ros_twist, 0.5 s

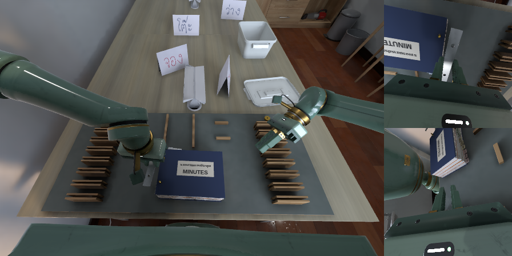R 387 -216 880, -48 69 -54, 79 7 -60, 15. L 325 133 875, 1 -1 -100, 8 100 -1, 21. Base. Head 2 56. Camera 144 2 1342, 56 2 -83, 3 -100 0

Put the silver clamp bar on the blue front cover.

right_twist: {linear: {x: 0.044, y: -0.027, z: -0.012}, angular: {x: -0.05, y: -0.25, z: 0.34}}
right_gripper: {position: 0.015}
left_twist: {linear: {x: -0.015, y: -0.006, z: -0.001}, angular: {x: -0.01, y: 0.00, z: 0.08}}
left_gripper: {position: 0.000}
cmd_vel: {linear: {x: 0.000, y: 0.000}, angular: {z: 0.000}}
head: {pan: 0.00, tilt: 0.00}
